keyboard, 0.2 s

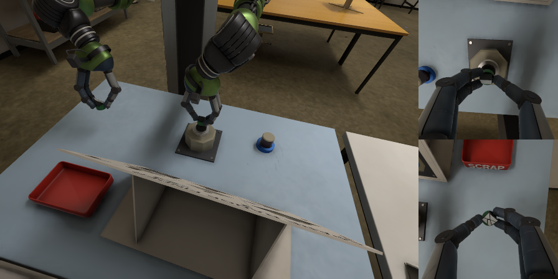R -271 374 444, -2 92 -39, -100 0 6, 17, tips 0 -17 145, 12 17 146, -12 17 146. L 11 390 425, 4 100 -5, -96 5 29, 16, tips 0 17 144, 12 -17 146, -12 -16 146. Base. Camera 1316, 7 75 66, 100 -9 0

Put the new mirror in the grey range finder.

R> x15 L> f3 l1 x14
